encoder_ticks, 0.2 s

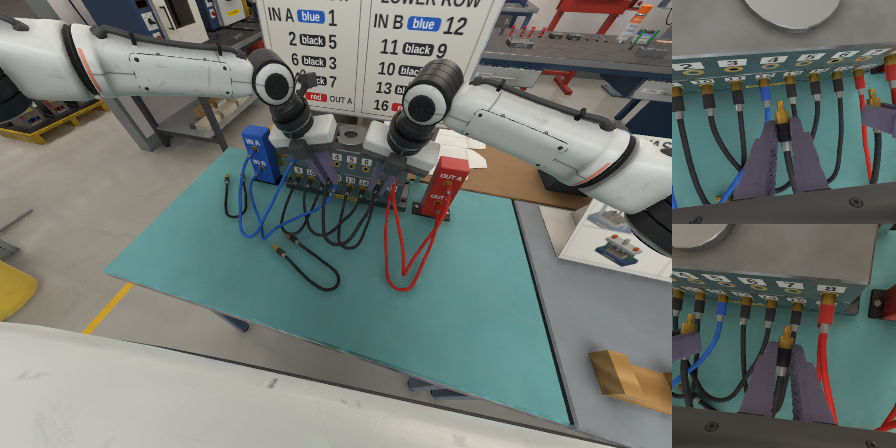R joints 84 19 -80 87 71 -82 75, 559 -14 997, 30 16 -94, -11 -97 -20, 15. L joints 107 34 -113 91 102 -54 49, 570 106 998, 26 -28 -92, -11 -96 26, 15. Torso joints 405. Base. Head 10 52. Camera 144 13 1367, 61 11 -79, 17 -98 0
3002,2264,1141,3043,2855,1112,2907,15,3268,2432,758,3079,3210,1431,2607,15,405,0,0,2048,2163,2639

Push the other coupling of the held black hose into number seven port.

2999,2248,1143,2986,2852,1127,2866,0,3245,2408,771,3016,3220,1426,2569,0,405,0,0,2048,2162,2638
